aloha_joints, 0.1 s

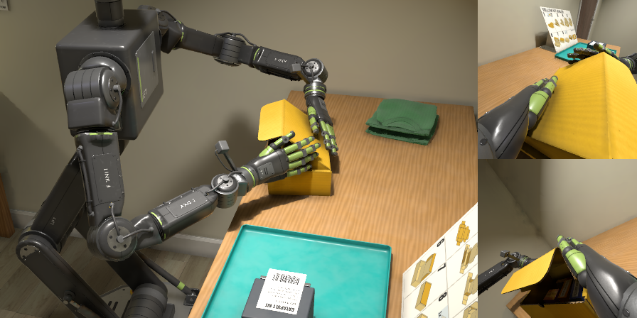R joints 10 33 -43 110 -42 3 146, 424 17 957, 8 99 -12, 96 -4 29, 29, tips 56 104 74, 27 143 97, 5 153 102, -17 143 99, -40 123 85. L joints 52 44 -57 78 -69 66 164, 483 146 904, -46 -43 -78, -70 71 2, 29, tips 55 -104 74, 26 -144 97, 4 -153 102, -17 -142 102, -39 -121 88. Torso joints 443. Base. Camera 529 -1366 1732, -13 85 -50, 99 14 -2
[0.915, 0.772, -1.002, 1.370, -1.210, 1.145, 2.862, 0.30, 0.055, -0.104, 0.074, 0.026, -0.144, 0.097, 0.004, -0.153, 0.102, -0.017, -0.142, 0.102, -0.039, -0.121, 0.088, 0.182, 0.579, -0.759, 1.928, -0.736, 0.056, 2.547, 0.31, 0.056, 0.104, 0.074, 0.027, 0.143, 0.097, 0.005, 0.153, 0.102, -0.017, 0.143, 0.099, -0.040, 0.123, 0.085, 0.443, 0.000, 0.000, 0.000]

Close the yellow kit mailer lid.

[0.915, 0.773, -1.002, 1.371, -1.210, 1.145, 2.863, 0.30, 0.056, -0.104, 0.074, 0.027, -0.143, 0.097, 0.004, -0.153, 0.103, -0.017, -0.144, 0.098, -0.039, -0.122, 0.084, 0.184, 0.580, -0.762, 1.928, -0.734, 0.056, 2.550, 0.30, 0.056, 0.103, 0.075, 0.027, 0.143, 0.097, 0.005, 0.153, 0.102, -0.018, 0.144, 0.098, -0.040, 0.123, 0.085, 0.443, 0.000, 0.000, 0.000]
